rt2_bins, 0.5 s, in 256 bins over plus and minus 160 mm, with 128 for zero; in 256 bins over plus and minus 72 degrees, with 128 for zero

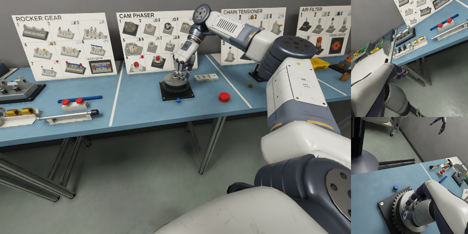R 566 -353 83, 0 -1 -100, -18 98 -1, 4, tips 15 33 125, 16 59 126, 6 44 74, -10 41 66, -22 39 59. L 400 400 164, 0 0 -100, -100 0 0, 96, tips 15 12 123, 21 -106 124, 4 -106 125, -13 -107 122, -28 -104 102. Base. Head -31 46. Camera 120 -41 384, 60 -35 -72, -51 -86 0

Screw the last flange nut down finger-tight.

0 129 127 128 128 128 42 255 128 140 125 129 122 125 128 128 125 128 128 125 129 129 125 128 128 128 128 128 128 0 128 128 128 128 128 128 128 128 128 128 128 128 128 128 128 128 128 128 128 128
